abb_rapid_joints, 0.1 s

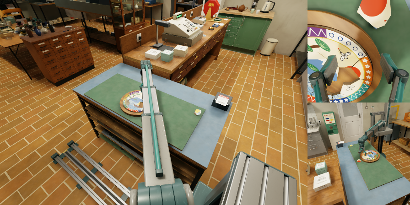R joints 49 91 189 189 0 -91 -14, 605 -629 875, 0 0 -100, -57 -82 0, 76. Torso joints 605. Base. Camera 4 103 1601, 43 -60 -68, -81 -59 0
MoveAbsJ [48.5,90.5,189.4,189.4,-0.1,-90.5,-13.6], vmax, fine, tool0;
g_MoveTo 76.0;
Set_torso [605.0];
Set_base [0.0,0.0,0.0];

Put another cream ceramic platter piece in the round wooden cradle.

MoveAbsJ [49.3,90.3,218.0,218.1,-0.1,-90.3,6.2], vmax, fine, tool0;
Set_base [0.2,0.0,0.0];
